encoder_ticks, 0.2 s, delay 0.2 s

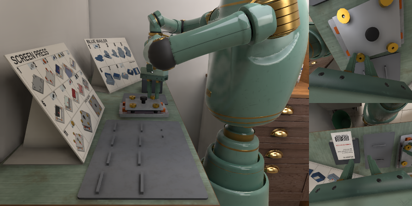R joints 75 72 -65 133 126 -119 92, 361 -299 162, 0 0 -100, -13 99 0, 40. L joints 77 0 -90 94 105 -112 11, 372 -78 56, 0 0 -100, 87 -49 0, 25. Torso joints 302. Base. Camera 429 877 334, -6 -95 -31, -100 5 5
2896,2867,1304,3564,3481,699,3092,40,2922,2048,1030,3120,3243,771,2176,25,302,0,0,2048

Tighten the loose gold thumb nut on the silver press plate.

2897,2868,1304,3565,3481,699,3093,40,2878,2045,1073,3121,3236,705,1646,22,302,0,0,2048
